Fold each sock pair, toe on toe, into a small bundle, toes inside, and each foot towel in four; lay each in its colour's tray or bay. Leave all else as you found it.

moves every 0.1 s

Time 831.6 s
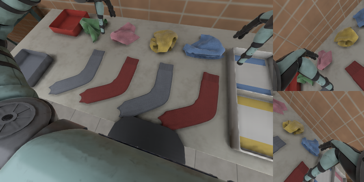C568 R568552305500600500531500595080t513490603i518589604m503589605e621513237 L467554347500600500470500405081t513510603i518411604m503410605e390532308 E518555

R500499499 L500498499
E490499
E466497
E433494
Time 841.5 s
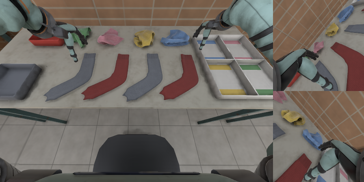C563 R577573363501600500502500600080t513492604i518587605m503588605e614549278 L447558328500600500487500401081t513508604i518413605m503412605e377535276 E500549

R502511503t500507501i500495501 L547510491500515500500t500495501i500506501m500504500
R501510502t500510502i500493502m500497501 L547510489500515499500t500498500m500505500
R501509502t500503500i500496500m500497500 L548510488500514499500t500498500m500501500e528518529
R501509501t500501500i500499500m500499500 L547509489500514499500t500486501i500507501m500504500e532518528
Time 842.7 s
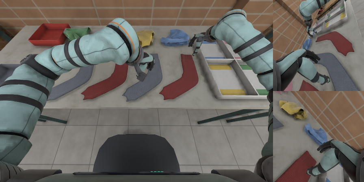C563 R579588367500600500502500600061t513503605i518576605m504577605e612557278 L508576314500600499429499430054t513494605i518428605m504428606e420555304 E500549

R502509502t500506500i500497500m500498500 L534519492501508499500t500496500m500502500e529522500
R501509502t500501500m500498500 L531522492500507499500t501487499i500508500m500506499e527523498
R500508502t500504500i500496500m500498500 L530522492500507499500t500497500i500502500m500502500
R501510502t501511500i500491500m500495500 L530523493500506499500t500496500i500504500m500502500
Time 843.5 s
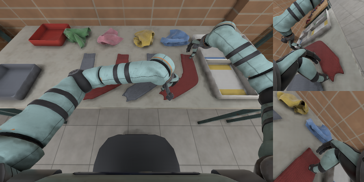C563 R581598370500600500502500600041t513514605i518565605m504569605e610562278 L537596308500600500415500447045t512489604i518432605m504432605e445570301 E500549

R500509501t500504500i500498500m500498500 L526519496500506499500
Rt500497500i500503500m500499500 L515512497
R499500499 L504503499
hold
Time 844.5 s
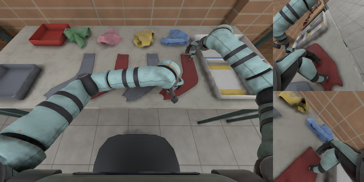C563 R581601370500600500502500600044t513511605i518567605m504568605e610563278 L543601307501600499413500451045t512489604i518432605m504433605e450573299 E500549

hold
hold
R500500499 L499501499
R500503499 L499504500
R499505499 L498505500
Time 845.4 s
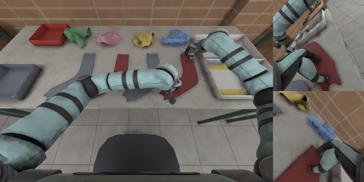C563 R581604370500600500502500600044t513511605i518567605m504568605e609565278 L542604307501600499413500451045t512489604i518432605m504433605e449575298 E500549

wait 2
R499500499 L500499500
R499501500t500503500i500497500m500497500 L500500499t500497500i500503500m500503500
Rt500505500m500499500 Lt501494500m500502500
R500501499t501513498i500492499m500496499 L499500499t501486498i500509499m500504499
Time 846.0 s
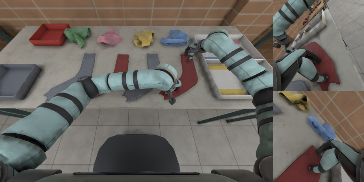C563 R581605371500600501502499600041t513512605i517566605m504567605e609566278 L543605308501600500413500451041t512487604i518433606m504434605e450576298 E500549

Rt501520496i500487498m500494499 Lt502478495i500514497m500507498
Rt501516496i500489498m500494499 Lt501485497i500511498m500507499
Rt500509498i500493499m500495500 Lt500493499m500505500
Rt500501501m500497501 Lt499502502i500501501m500503501
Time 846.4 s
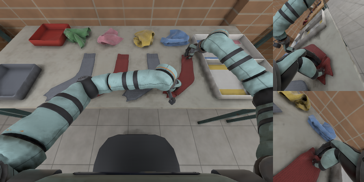C563 R581605371500600501502499600015t514530601i517555603m504560603e609566278 L542605308501600500413500451014t514470601i518445603m504441604e449576298 E500549

Ri500499501m500498501 Lm500502501
Rm500498501 Lt500504502
Rt500501500i500498500m500497500 Lt500500501i500502500m500503500
R499500499t500505499i500496499m500496500 Lt500499500
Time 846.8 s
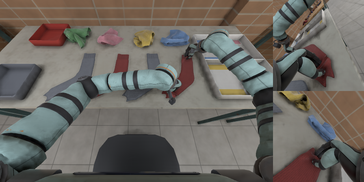C563 R582605371500600501502499600014t514529603i517553604m504557604e609566278 L543605308501600500413500451016t513473604i518445604m504443605e449576298 E500549

Rt500507498i500495499m500496500 Lt500497499i500503500m500503500
Rt501513496i500491498m500495499 Lt501492497i500506499m500504499
Rt501515494i500490497m500494499 Lt501487496i500509498m500506499
Rt502517492i499488495m500493498 Lt502480491i499514494m500508497
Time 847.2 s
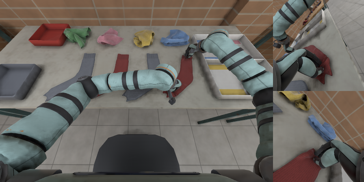C563 R581605370500600500502500600001t514536601i518548603m504551603e609566278 L542605308501600500413500451004t514466602i518451604m504448604e449576298 E500549

Rt502517492i499487495m500493499 Lt502481491i499514494m500508497
Rt502518491i499486494m500494498 Lt502481491i499514494m500507498
Rt503518491i500485494 Li500515494
Rt503519490i500484493m500494498 Lt503481490m500505498
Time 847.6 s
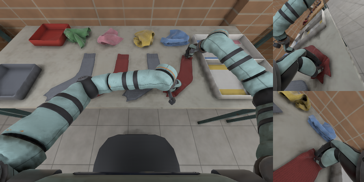C563 R581605370500600500502500600000t514537601i518548604m504547603e609566278 L542605308501600500413500451000t514464602i517451604m504453603e449576298 E500549

Lt503480490i500517493m500506498
Rt503519490i497484493 Lt502479489m500506498
Rt503520490m500495498 Lt502479489i498517493m501506498
Ri494487495m500494498 Li498518492m501506497
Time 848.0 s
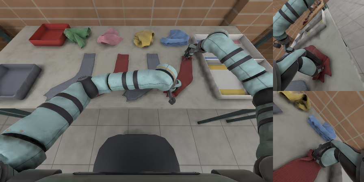C563 R581605370500600500502500600000t513539601i523543603m503546603e609566278 L542605308501600499413500451000t514464602i516451604m504455603e449576298 E500549

Rt503520489i493490495 Lt502478488
Rt503521489i494489495m501493497 Li501519492
Ri496486493
Ri498485492 Lm500506498
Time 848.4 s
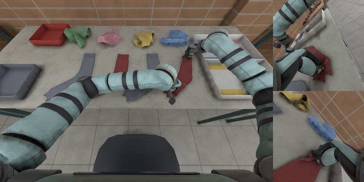C563 R581605371500600500502500600000t512540601i521543603m504547604e609566278 L543605308501600500413500451000t515464602i518452605m504455603e450576298 E500549

Ri495487494m501491497
Ri496487493m500491496 Lm500506497
Ri496486493 Lt501477488i498519491m500506497
Rt505521488i498485492
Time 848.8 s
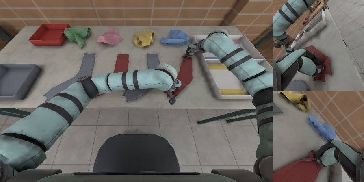C563 R581605371500600500502500600000t511540601i518543604m502546604e609566278 L543605308501600500413500451000t515464602i518452605m503456603e450576298 E500549

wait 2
Lm501506497
Lt502477487i499520491
R500497498 L500497500
R499489496 L503490501
R498481494 L505483502
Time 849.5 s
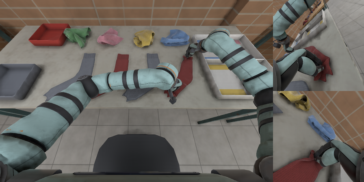C563 R581603370500600500502500600000t510540601i518543604m502546604e610565277 L543603308501600499413500451000t515464602i518452605m504456603e450575298 E500549

R498477493 L505480502t502476487
R498478492 L504479502m500507497
R497480492 L504479502
R496479493 L503477501
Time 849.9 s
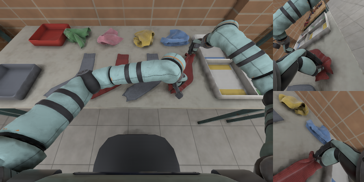C563 R581595367500600501502499600000t510540601i518543604m502546604e612561276 L546595309500600499413500451000t515464603i518452605m504457604e453569300 E500549

R493472493 L499470498i498520490
R492465492 L495466495
R492463491 L494465494
R491464491 L494465495e498471508
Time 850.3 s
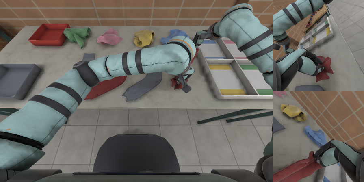C563 R578581364500600501502499600000t510540601i518543604m502546604e613554277 L545581308501600500413500451000t515464603i518452605m504457604e454560303 E500549

R490466493 L493465496e496467508
R484470494 L488469495
R472480494 L474481494
R461488493 L462490492
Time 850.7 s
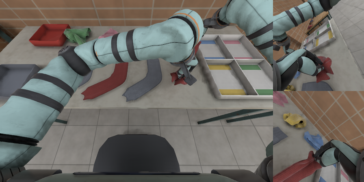C563 R570570362500600501502499600000t510540601i518543604m502546604e611548280 L538570307501600500413501451000t515464603i518452605m504457604e448550306 E500549

R457491492 L457492491
R458492491 L457492491
R459491491 L458491491
R459492493 L459493492e463500496
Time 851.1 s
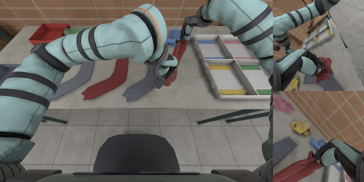C563 R552566358500600500502500600000t510540601i518543604m502546604e605546287 L520566303501600500413501451000t515464603i518452605m504457604e431547307 E500549

R460498497 L461499495e465506494
R462503499 L463503498e465508492
R463503498 L463504499e464508489
R464501497500499500500 L463504499e463509486
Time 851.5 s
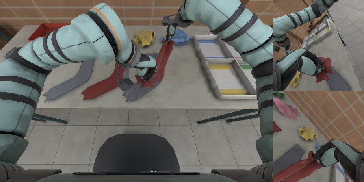C563 R535567357500600500502500600000t510540601i518543604m502546604e595545295 L503566302501600500413501451000t515464603i518452605m504457604e415549303 E500549

R463502496 L463505497e464511483
R463502496 L462506497e466516480
R464502496 L462506499e466516477
R465502497 L463505500e465511475
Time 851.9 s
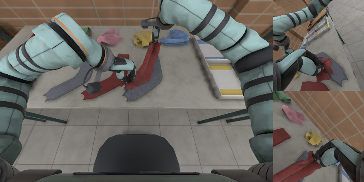C563 R519569357500600500501500600000t510540601i518543604m502546604e583545301 L487569302501600500413501451000t515464603i518452605m504457604e399555295 E500549

R464503498 L464503499e467507473
R464504499 L464502498500500501500e468505472
R463505497 L464502498e469504469
R470505496 L469502499
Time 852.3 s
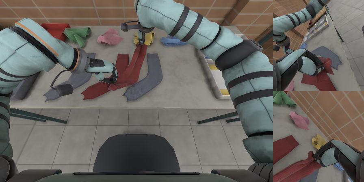C563 R502571357500600500501500600000t510540601i518543604m502546604e569545305 L471571302501600500413501451000t515464603i518452605m504457604e384557282 E500549

R485501498 L484501499
hold
hold
hold
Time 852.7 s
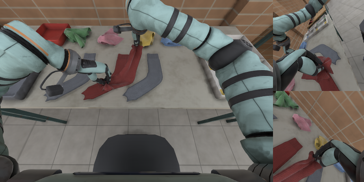C563 R498572357500600500501500600000t510540601i518543604m502546604e566545305 L467572302501600500413500451000t515464603i518452605m504457604e381558278 E500549

hold
R500498498
L501498498
hold
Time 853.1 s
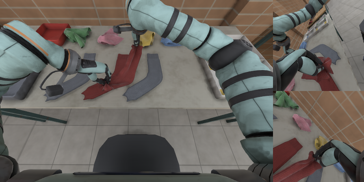C563 R498572356500600500501500600000t510540601i518543604m502546604e566545305 L467571302501600500413500451000t515464603i518452605m504457604e381557278 E500549

hold
hold
hold
R493507503 L493507503
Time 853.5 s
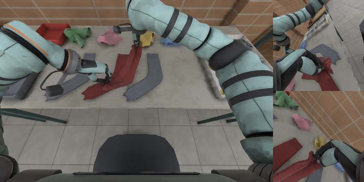C563 R498572356500600500501500600000t510540601i518543604m502546604e566545305 L467571302501600500413500451000t515464603i518452605m504457604e381557278 E500549

R485515507 L485516507
R481518508 L480519508
R481518507 L479519507e492519478
R481518506 L480520507e494520478
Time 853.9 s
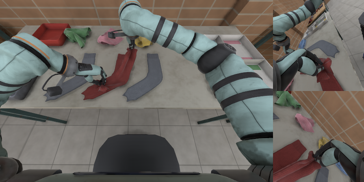C563 R492579360500600499501501600000t510540601i518543604m502546604e558549306 L460579305501600499413501451000t515464603i518452605m504457604e377565269 E500549

R483518506 L482520507e496518480
R486517505 L486518506
R489516504 L489515505
R491515504 L490514504
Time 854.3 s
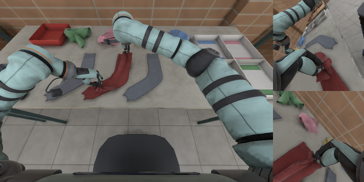C563 R484589364500600500501500600000t510540601i518543604m502546604e550553305 L452589309501600499413501451000t515464603i518452605m504457604e375571261 E500549

R492515503 L491514503
R492515502 L492515503
R492515502 L492515503
R494512502 L494512501
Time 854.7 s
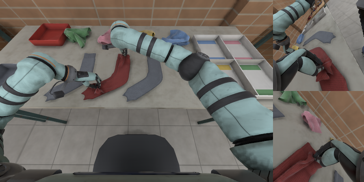C563 R480596365500600500501500600000t510540601i518543604m502546604e545556304 L447596311501600500413500451000t515464603i518452605m504457604e375576256 E500549

R497509501 L497509500
R498508500 L499508500
R497507499 L499508500e504510497
R497507500 L498508501e504510497
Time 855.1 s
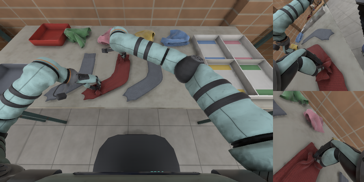C563 R478601366500600500501500600000t510540601i518543604m502546604e542557303 L446601311501600500413500451000t515464603i518452605m504457604e375579253 E500549

R498507501 L498507501e503507497
R499503500 L499504500e502504499
L500500499e501502501
Le501501501
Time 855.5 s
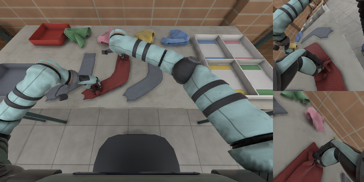C563 R477603367500600500501500600000t510540601i518543604m502546604e541558302 L445603311501600500413500451000t515464603i518452605m504457604e376580252 E500549

hold
hold
hold
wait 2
R500498501 L499498498
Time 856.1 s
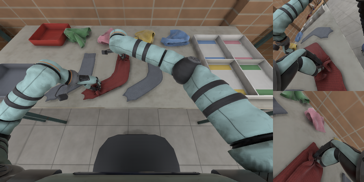C563 R477603367500600500501500600000t510540601i518543604m502546604e541558302 L445603312501600500413500451000t515464603i518452605m504457604e376581252 E500549

R499498503 L497498496
R499498503 L496498496
R499498503 L496498496
R500498503t505514493i499490495m502494497 L497498497t500483492i498516493m500503498
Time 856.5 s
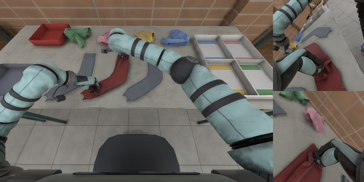C563 R476603369500600500501500600000t510540601i518543604m502546604e538557302 L443603310501600500413500451000t515464603i518452605m504457604e375580250 E500549

R501498503t503501500i500499500m501499500 L498498497t499496498i499506497m500498500
R502499503t502487503i500510502m501507501 L498499497t498510502i500496500m500490502
R502499502t502489503i499507502m500503501 L497499497t498508502i502499500m500493502
R502498502t503483502i499512500m500508500 L497499497t498514501i502492500m500489501
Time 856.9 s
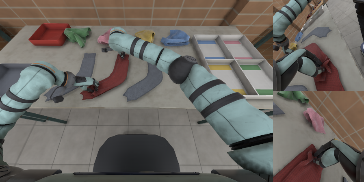C563 R476603370500600500501500600002t511534603i518548605m503550605e537557302 L442603310501600500413500451004t514467603i517451605m504451605e374579248 E500549

R501498502t501494501i500503500m500502500 L497499497t499506500i501497500m500497500
R501499502t500493500i500506500m500506500 L497499497t500507500i500493500m500493500
R501499501t500498500i500502500m500502500 L497499497t500502500i500498500m500498500
R501498502t500493500i500507500m500507500 L497498497t500507500i500493500m500493500
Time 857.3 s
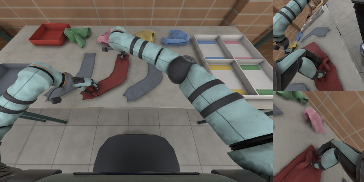C563 R477603372500600500501500600020t513523604i518556605m503556605e535556302 L440603309501600500413500451021t513478604i518444605m504443605e373579246 E500549

R501498503t500498500i500502500m500502500 L498498497t500503500i500498500m500498500
R501499503t500494500i500506500m500506500 L498499497t500507500i500493500m500493500
R501498502t500490500i500510500m500510500 L497498497t500511500i500489500m500490500
R502491500t500489500i500511500m500511500 L498491498
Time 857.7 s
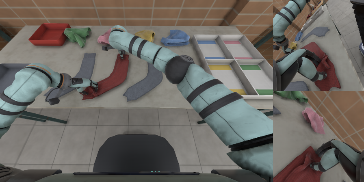C563 R476603374500600500501500600029t513518604i518561605m503560605e533555301 L439603308501600500413500451032t512483604i518439605m504438605e372578245 E500549

R503484499i500507500 L499485499m500494500
R503482499 L501483499
R502483499t500499500 L501484499e499493507
R502489499 L501489500
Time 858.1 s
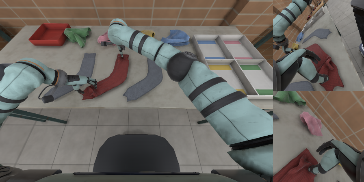C563 R477597374500600500501500600048t513509604i518569605m503570605e534553302 L438597308500600500413500451048t512491604i518430605m504430605e371574247 E500549

hold
hold
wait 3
R502498498
R503498498
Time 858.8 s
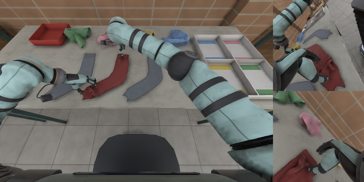C563 R477596375500600500501500600048t512509605i518569605m503570605e535552302 L438596308501600500413500451049t512491604i518430605m504430605e371574247 E500549

L502498499
hold
hold
hold
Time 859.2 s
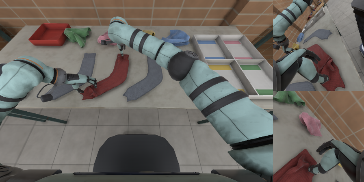C563 R477596374500600500501500600048t512509605i518569605m503570605e535552302 L439596308501600500413500451049t512491604i518430605m504430605e371574247 E500549

R510490497 L499504497t500499500i500501500m500501500
R518481496 L498509496t500498500i500502500m500502500
R521478496 L499510496t501495500i499503500
R521478496 L499509496t500498500i500502500
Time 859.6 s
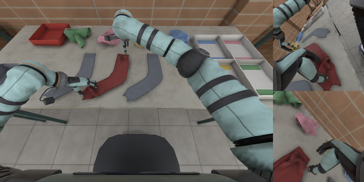C563 R484589373500600500501500600048t513509605i518569605m503570605e543552304 L438600307501600500413500451044t513489604i518432605m504432605e371576245 E500549

R520478497e519491504 L499507497
R522479498t500501500 L499505499
R531485498t500505500i500497500m500498500 L500504500
R541492498t500503500i500498500 L501504499
